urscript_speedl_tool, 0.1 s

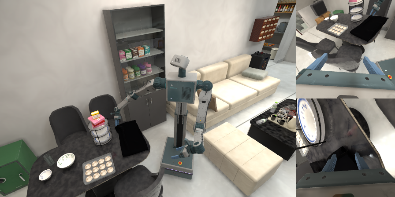R -529 1378 1502, -7 79 -61, 9 62 78, 56. L 141 1063 775, -79 56 23, 45 29 85, 110. Camera 2162, -4 55 83, 100 8 0

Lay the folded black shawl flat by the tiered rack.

speedl(in_tool([0.001, -0.031, 0.008, 0.00, 0.00, 0.00]), a=5) # right
rq_move(125) # right
speedl(in_tool([0.000, -0.003, 0.004, 0.00, 0.00, 0.00]), a=5) # left
rq_move(0) # left
